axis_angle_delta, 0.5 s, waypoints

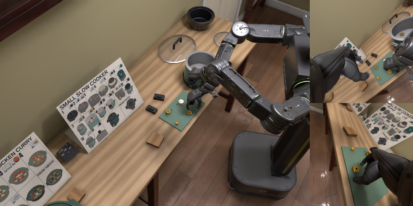R 557 144 57, -5 16 -98, 95 32 0, 24, tips 13 14 105, 13 65 105, 5 37 62, -8 34 56, -18 33 50. L 563 200 320, -1 -1 -100, -87 49 0, 20, tips 13 -17 104, 13 -62 105, 6 -37 62, -9 -34 55, -19 -34 49. Base. Camera 568 1144 1399, 12 -59 -80, -98 -19 0

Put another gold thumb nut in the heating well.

right position: 1.7 1.0 -3.0; rotation: -0.10 0.14 -0.99 0.5; gripper: 2.4; thumb: 0.0 -0.1 0.0; index: 0.0 0.0 0.0; middle: 0.0 0.0 0.0; ring: 0.0 0.0 0.0; little: 0.0 0.0 -0.1
left gripper: 2.0; thumb: 0.1 0.1 0.0; index: 0.1 0.0 0.0; middle: 0.0 0.0 0.0; little: 0.0 0.0 0.0
base: 0.0 0.0 0.0
